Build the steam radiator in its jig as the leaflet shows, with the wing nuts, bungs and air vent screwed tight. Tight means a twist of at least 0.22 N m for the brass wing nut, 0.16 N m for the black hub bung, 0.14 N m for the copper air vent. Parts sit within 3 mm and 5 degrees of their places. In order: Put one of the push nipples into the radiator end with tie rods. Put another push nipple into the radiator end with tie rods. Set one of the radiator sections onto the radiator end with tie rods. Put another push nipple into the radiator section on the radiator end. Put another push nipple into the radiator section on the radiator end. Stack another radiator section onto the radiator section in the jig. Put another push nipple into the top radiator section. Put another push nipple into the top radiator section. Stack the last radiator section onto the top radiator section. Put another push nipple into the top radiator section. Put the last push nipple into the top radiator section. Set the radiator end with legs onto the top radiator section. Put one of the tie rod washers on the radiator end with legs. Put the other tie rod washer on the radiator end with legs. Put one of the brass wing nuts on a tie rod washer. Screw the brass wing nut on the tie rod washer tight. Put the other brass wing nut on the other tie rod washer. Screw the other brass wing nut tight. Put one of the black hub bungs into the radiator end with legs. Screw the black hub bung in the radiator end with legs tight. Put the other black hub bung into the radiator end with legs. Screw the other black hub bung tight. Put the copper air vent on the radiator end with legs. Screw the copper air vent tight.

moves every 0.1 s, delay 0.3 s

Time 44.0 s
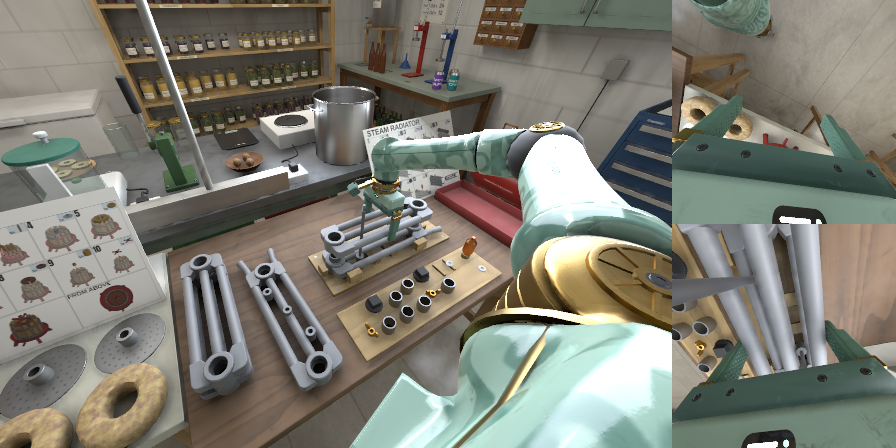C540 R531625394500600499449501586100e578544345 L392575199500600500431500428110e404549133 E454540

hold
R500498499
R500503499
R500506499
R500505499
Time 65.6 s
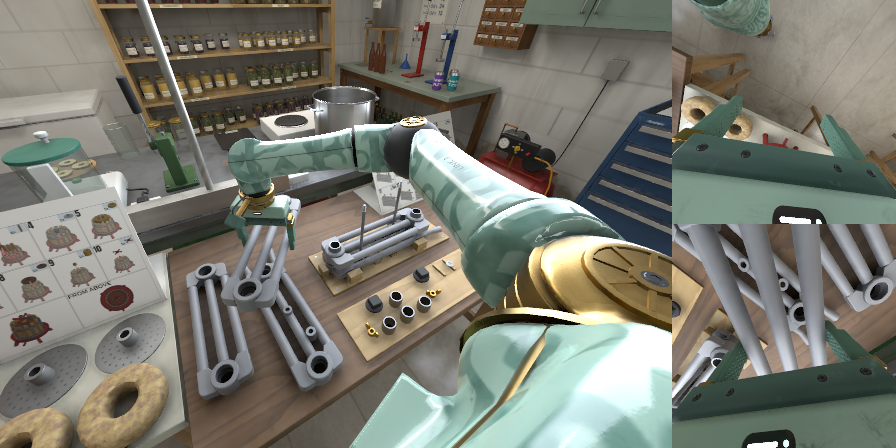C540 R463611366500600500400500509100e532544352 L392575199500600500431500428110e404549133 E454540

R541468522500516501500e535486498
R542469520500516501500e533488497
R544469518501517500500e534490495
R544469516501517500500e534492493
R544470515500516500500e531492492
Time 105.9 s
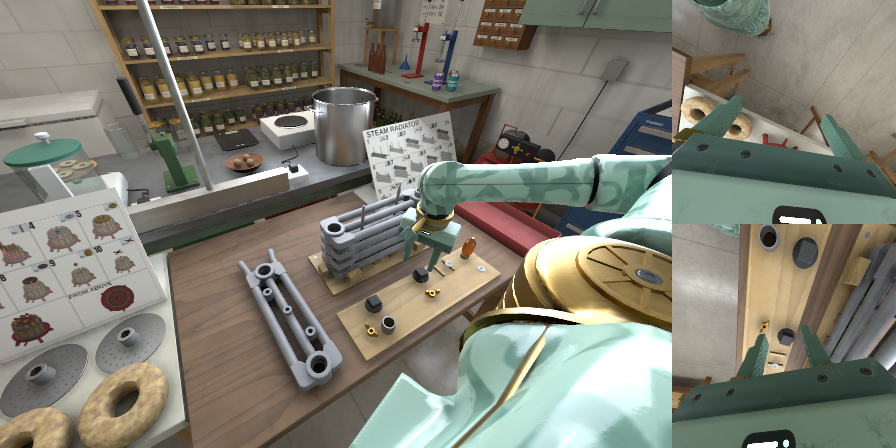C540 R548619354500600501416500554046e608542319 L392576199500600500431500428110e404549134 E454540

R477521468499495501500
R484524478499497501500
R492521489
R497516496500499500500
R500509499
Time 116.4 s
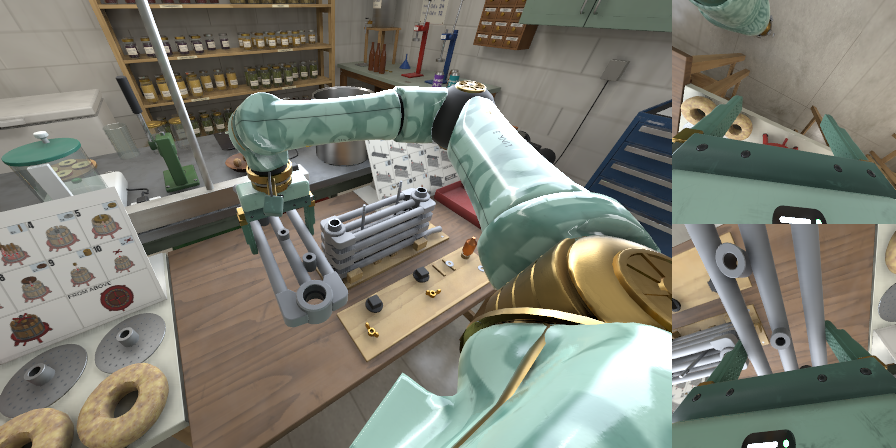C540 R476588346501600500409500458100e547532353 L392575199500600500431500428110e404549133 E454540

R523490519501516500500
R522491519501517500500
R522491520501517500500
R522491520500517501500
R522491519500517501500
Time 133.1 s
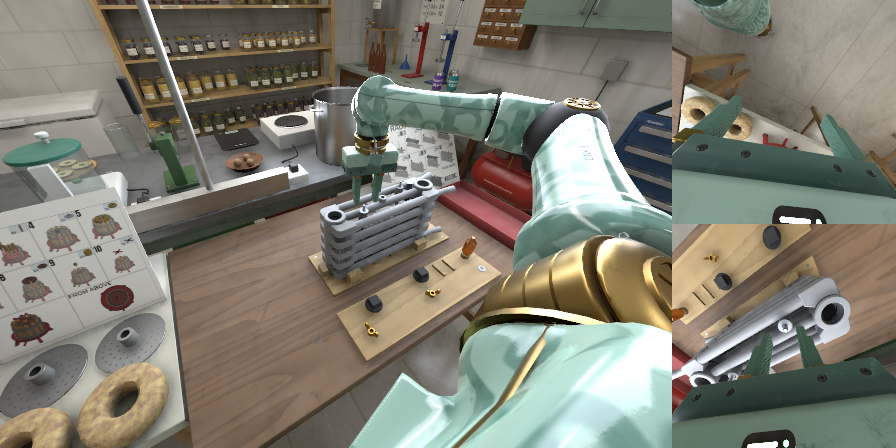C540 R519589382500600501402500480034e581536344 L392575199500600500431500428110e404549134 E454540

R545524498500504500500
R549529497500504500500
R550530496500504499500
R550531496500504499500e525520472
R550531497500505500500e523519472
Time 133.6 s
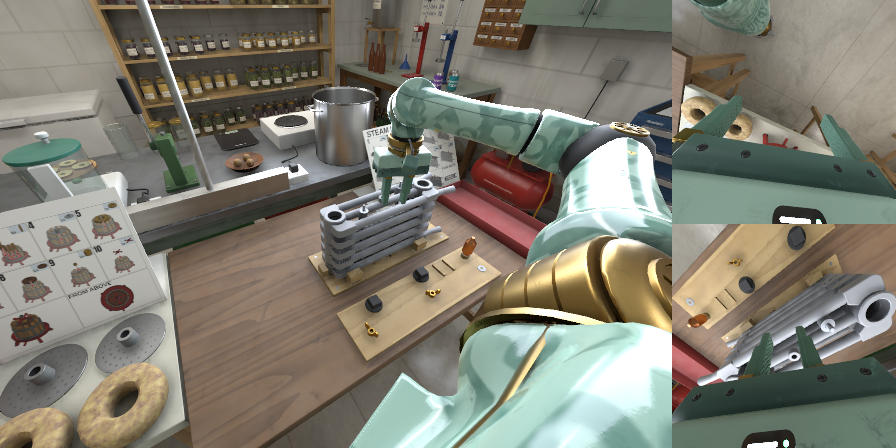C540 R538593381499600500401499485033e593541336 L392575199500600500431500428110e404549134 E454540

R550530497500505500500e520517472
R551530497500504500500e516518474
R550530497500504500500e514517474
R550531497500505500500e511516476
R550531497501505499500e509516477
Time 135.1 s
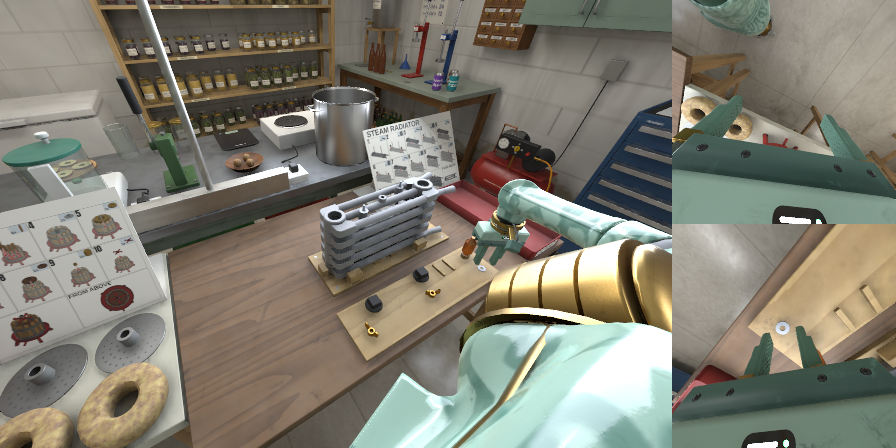C540 R606641376500600499400500505033e611566307 L392575199500600500431500428110e404549134 E454540

hold
R500500500
R500502499
R500505499
R500506499
R501505499
R501504500
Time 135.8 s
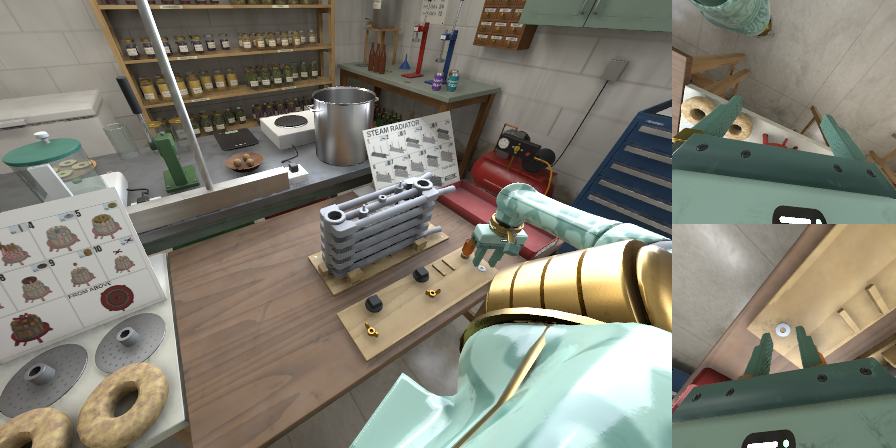C540 R606642376500600500400500505033e610567307 L392575199500600500431500428110e404549134 E454540

R500503500
R499503500
R500503500
R501503500
R500503500
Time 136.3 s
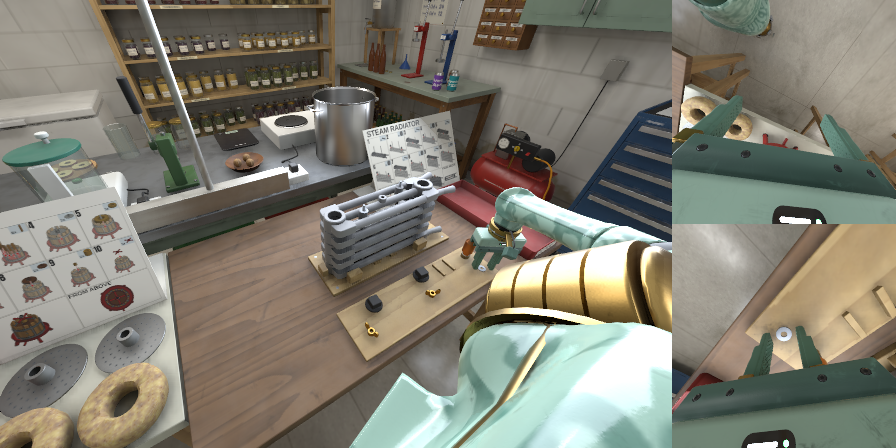C540 R606645376500600500400500505033e610568307 L392575199500600500431500428110e404549134 E454540

R500500500
hold
hold
hold
hold
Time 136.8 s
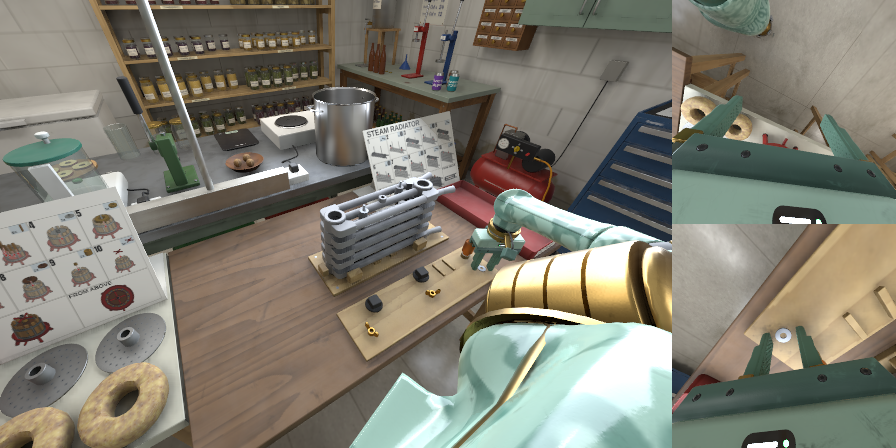C540 R606646376500600500400500505033e610568308 L392575199500600500431500428110e404549134 E454540

hold
R500500499500500500467
hold
hold
hold
R501496500
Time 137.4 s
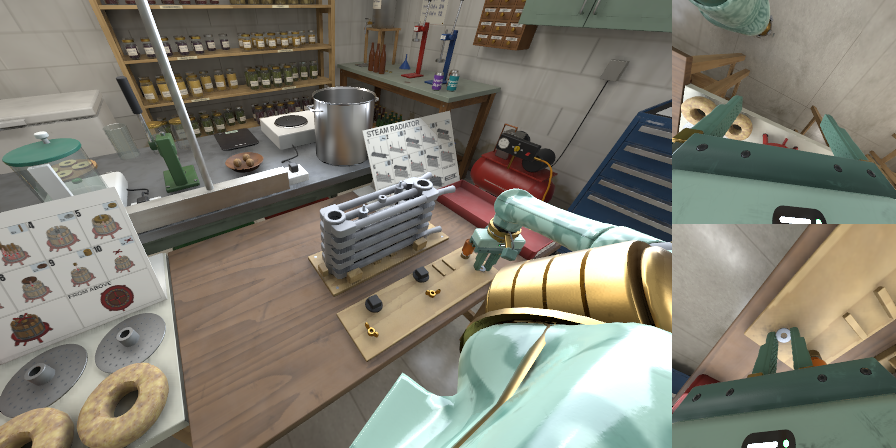C540 R606646376500600500400500505019e610568307 L392575199500600500431500428110e404549134 E454540

R501486500
R500473500
R500459500e508484494
R498448501e507483497
R492441504e505481501
R483443510e501478510
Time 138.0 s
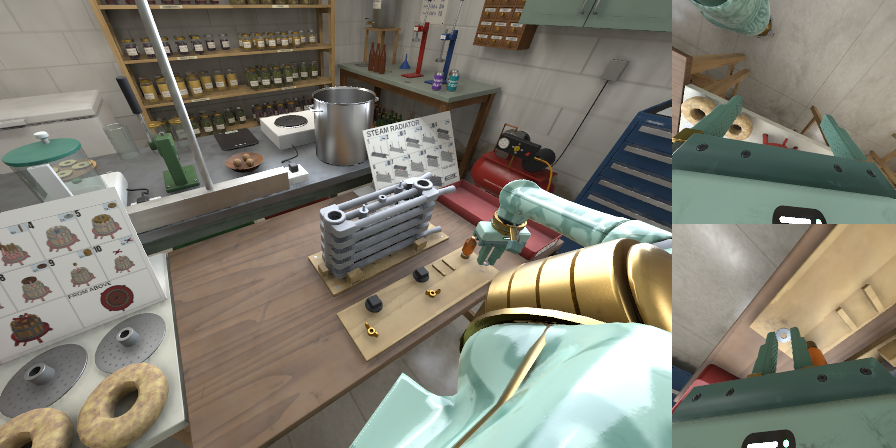C540 R606638376500600500400500505019e611565306 L392575199500600500431500428110e404549134 E454540

R471450517e495478522
R460459523e489479530
R452468528e483480536
R449474530e478481538
R450476529e474483538
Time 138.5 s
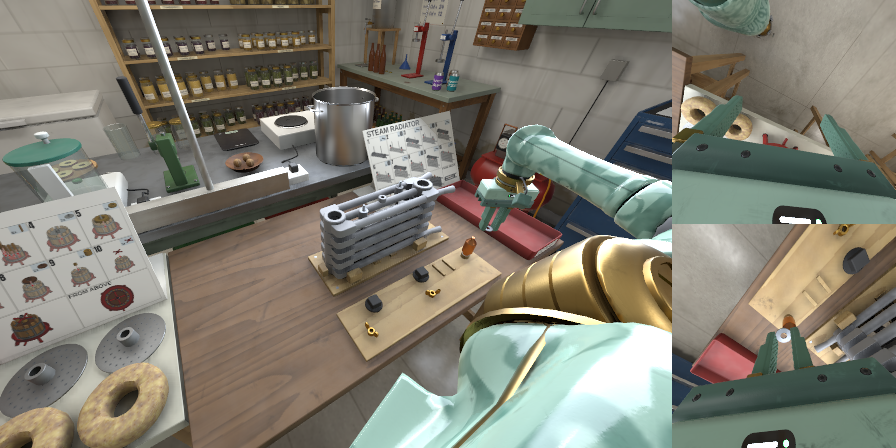C540 R597609382500600500400500505019e613555309 L392575199500600500431500428110e404549134 E454540

R449475529
R449476530
R451476529
R455478526
R460482523
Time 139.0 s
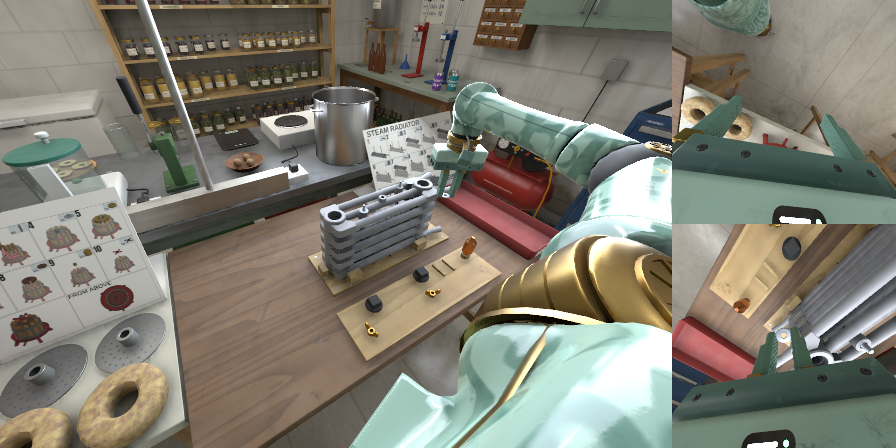C540 R569595398500600500400500505019e600545329 L392575199500600500431500428110e404549134 E454540

R468488518
R477495514
R488505508
R495510504
R499507501
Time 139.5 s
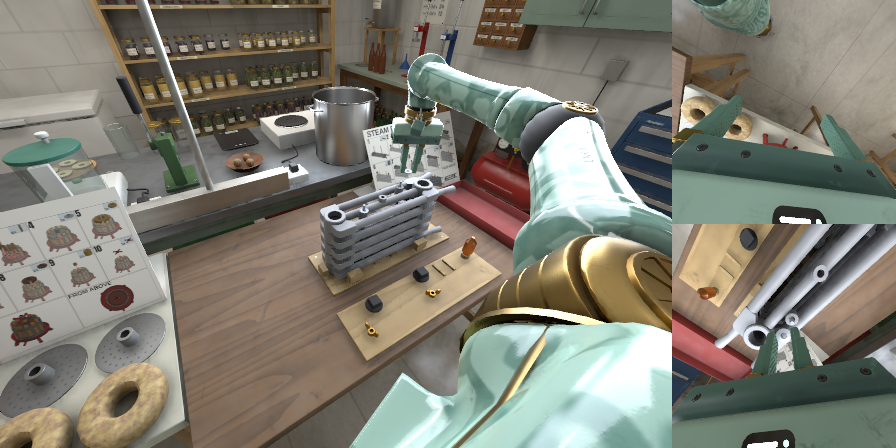C540 R548586410500600500400500505019e580537344 L392575199500600500431500428110e404549134 E454540

hold
hold
hold
R501501498
R501502496
R500503495
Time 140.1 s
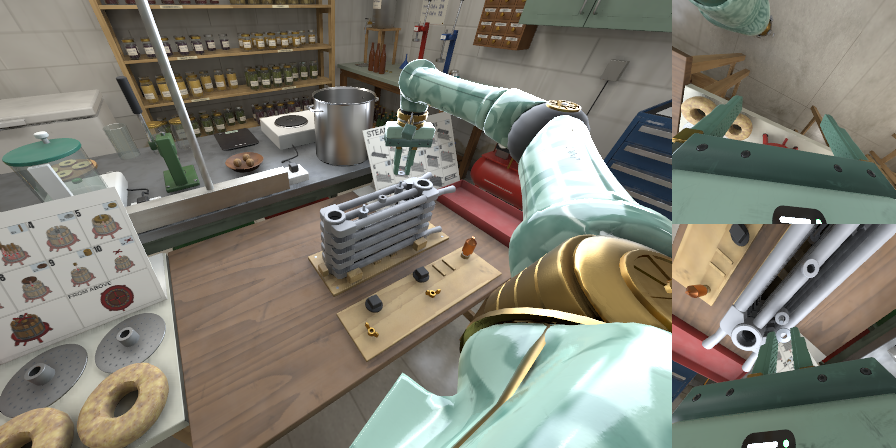C540 R545589412500600500400500505019e577537346 L392575199500600500431500428110e404549134 E454540

R500503495
R500504496
R500504496
R500504496
R501504498
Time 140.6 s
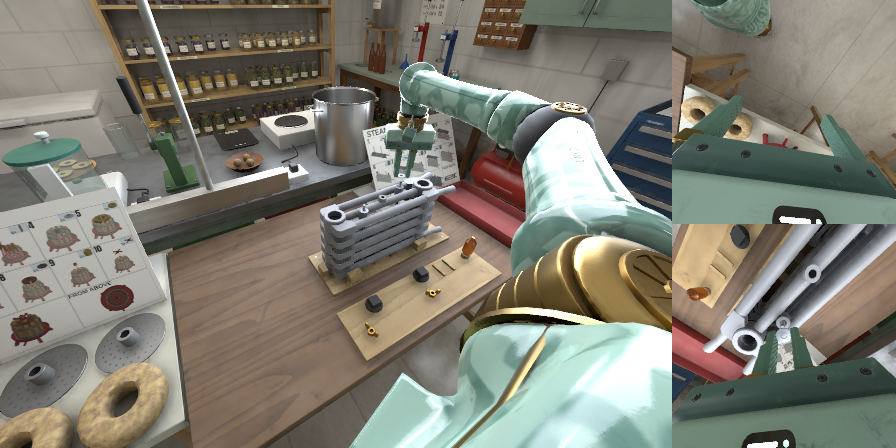C540 R545590410500600500400500505019e578538345 L392575199500600500431500428110e404549134 E454540

R501504499
R500503500
R500503500
R500503500
R500503499
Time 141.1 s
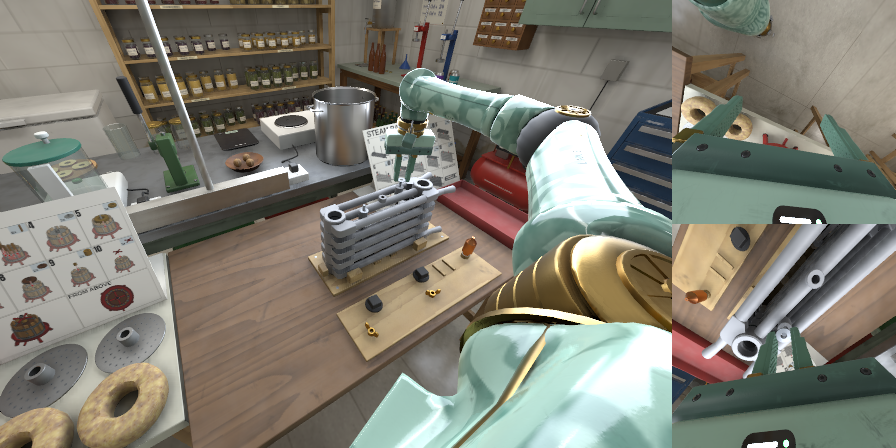C540 R545593409500600500400500505019e580538345 L392575199500600500431500428110e404549134 E454540

R500504499
R500505500
hold
R500501500
hold
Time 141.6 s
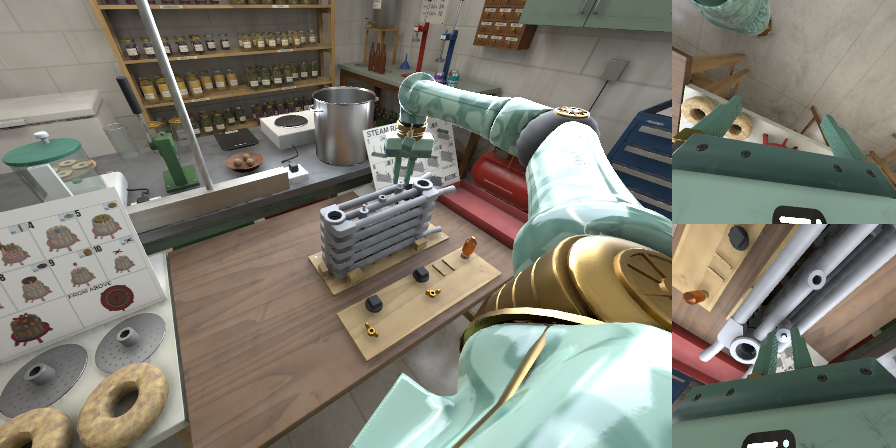C540 R545595409500600500400500505019e580539345 L392575199500600500431500428110e404549134 E454540

hold
R501503499
R501506499
R500505500
R500502500500500500515
hold
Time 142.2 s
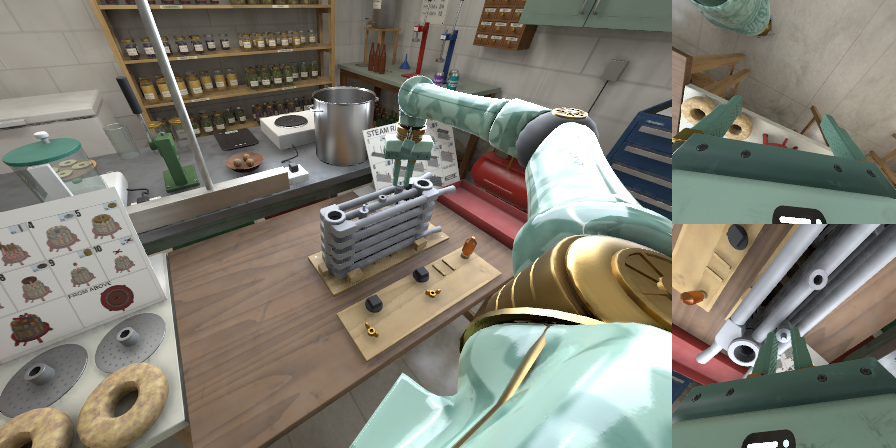C540 R545596409500600500400500505019e580539345 L392575199500600500431500428110e404549134 E454540

hold
hold
R500498500
R500489500
R500480498500499500500e502492500
R501476493500495500500
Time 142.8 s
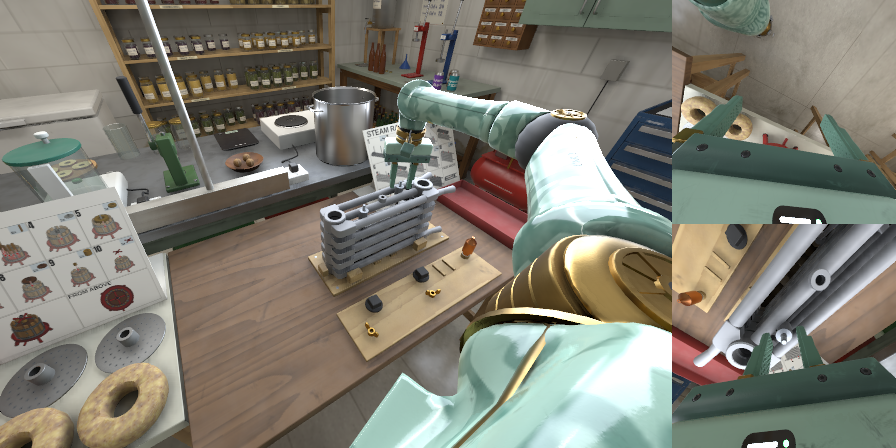C540 R545598409500600500400500505034e580539345 L392575199500600500431500428110e404549134 E454540

R501478486500490500518
R500493473500481500500
R500509462499471500500
R500519452499463500500
R500524445499459500500
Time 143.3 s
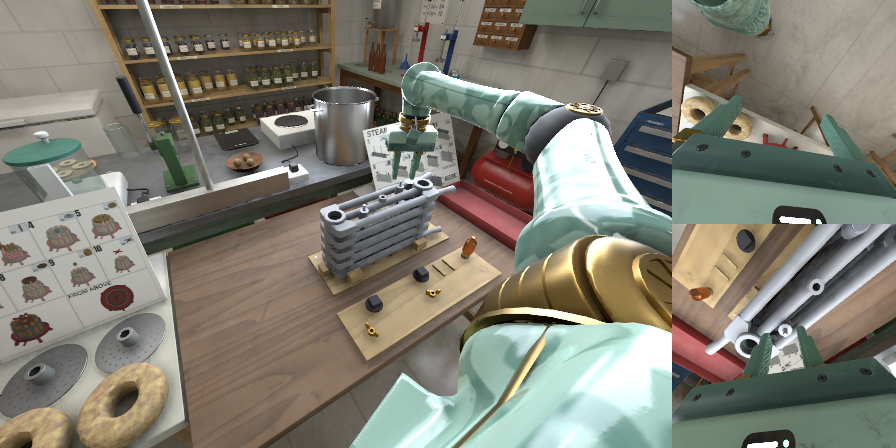C540 R545588406500600501400500498049e583537343 L392575199500600500431500428110e404549134 E454540

R498526442499457500500
R494527443499456500500
R489527443499455500500e516511480
R486527444499455500500
R481527446499455501500
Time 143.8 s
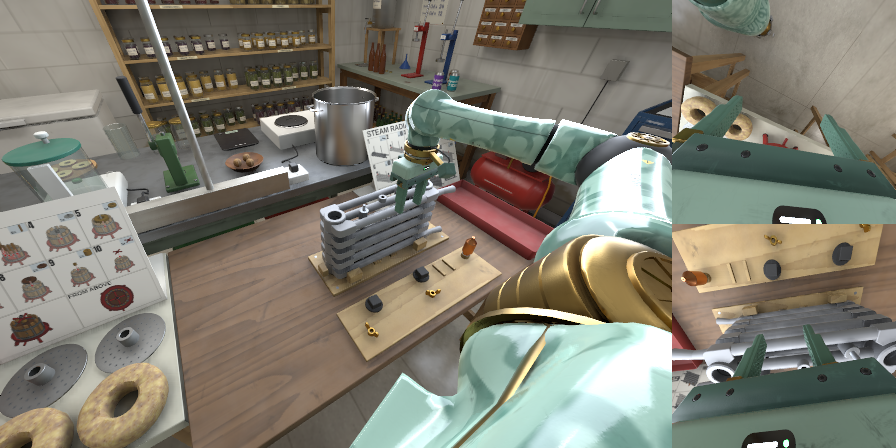C540 R545598381500600501423501436052e598544331 L392575199500600500431500428110e404549134 E454540

R477527448499455500500
R472526450499456500500
R471526451499457500500
R472528455499460501500
R475530461499465501500
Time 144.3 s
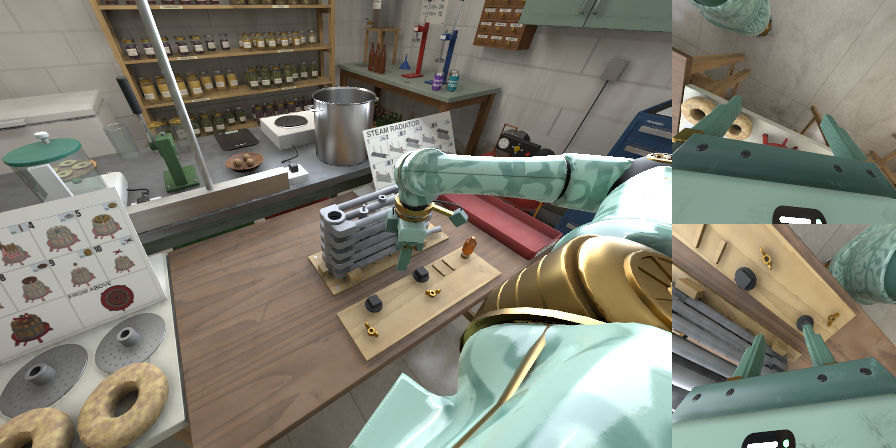C540 R536612352501600501496501400052e603547326 L392575199500600500431500428110e404549134 E454540

R483533472499476500500
R490534483499486501500
R495528492499493501500
R499519497
R500510499e498505501
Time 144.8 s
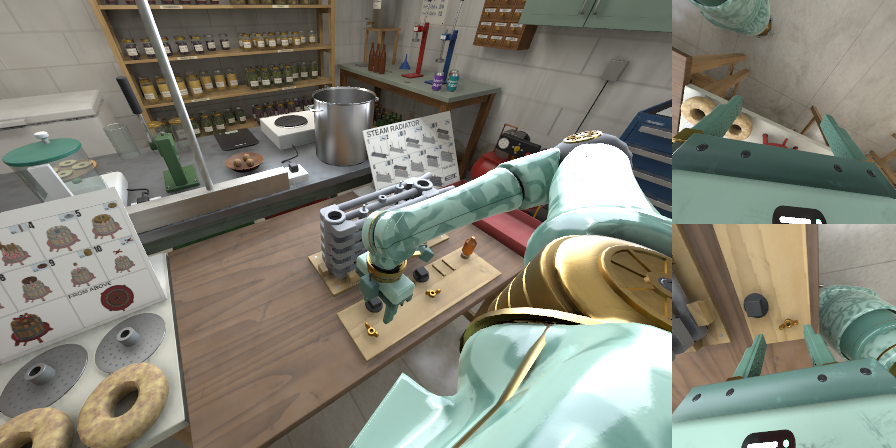C540 R523628331501600500559500419052e588545340 L392575199500600500431500428110e404549134 E454540

hold
hold
R500500500
R500501500
R499508500500499500500
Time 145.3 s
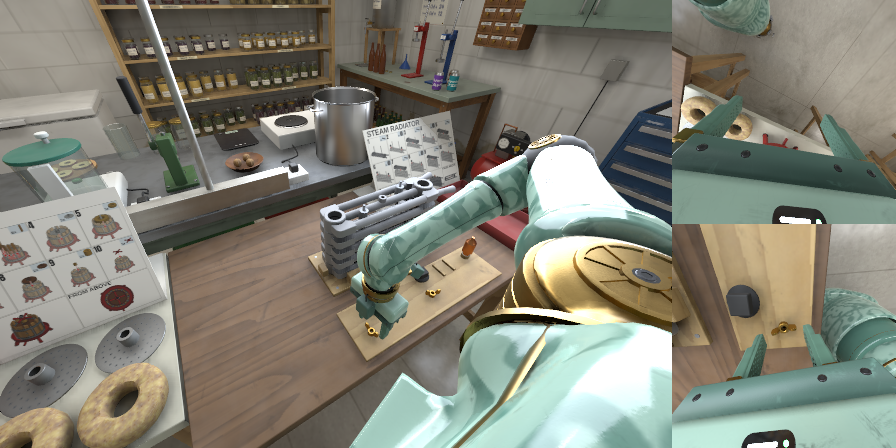C540 R521637328500600500563499423052e583547343 L392575199500600500431500428110e404549134 E454540

R498515499500498500500
R499517499
R500514500
R500508500
R500502500500500500460
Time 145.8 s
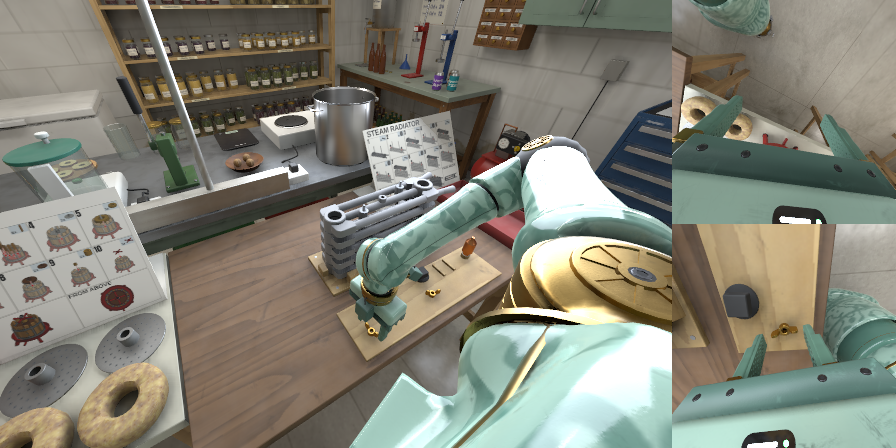C540 R521641328500600499565499424052e581548344 L392575199500600500431500428110e404549134 E454540

R500499500500500500460
R500499500500500500462
hold
R501498500
R500491502
